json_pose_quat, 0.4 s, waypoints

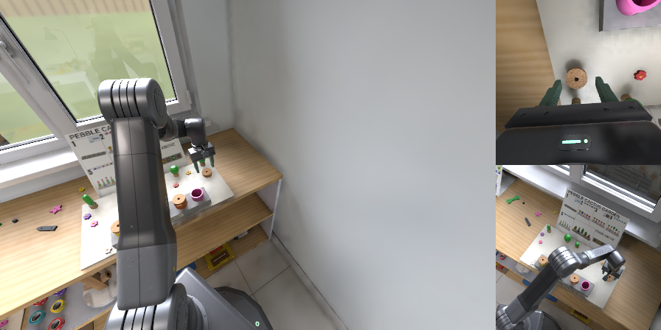R 433 -475 70, 0 1 -100, 37 93 1, 66. Base. Camera -120 -70 701, 43 -59 -69, -81 -59 0
{"arm": {"position": [0.433, -0.475, 0.070], "rotation": [0.002, -0.191, -0.982, -0.003], "gripper": 0.066}, "base": [0.000, 0.000, 0.000]}

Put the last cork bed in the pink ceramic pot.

{"arm": {"position": [0.435, -0.481, 0.037], "rotation": [0.000, -0.191, -0.982, -0.001]}}
